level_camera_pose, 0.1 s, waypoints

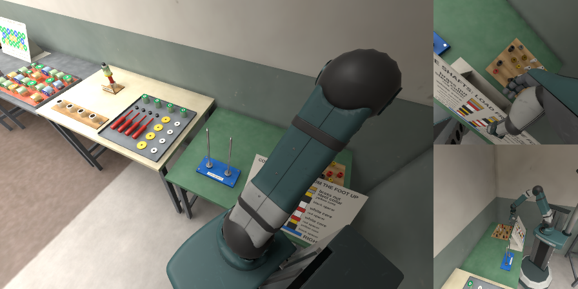R 356 652 387, -27 80 -54, 35 60 72, 64, tips 15 8 125, 21 87 126, 4 86 125. Base. Head -36 52. Camera 1645, 0 78 62, 100 0 0
R589663347473580446535560572064t500500500i500500500m500500500 B500500500 E500500

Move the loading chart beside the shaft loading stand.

R587669344473580446536560571064m500499499 E502500
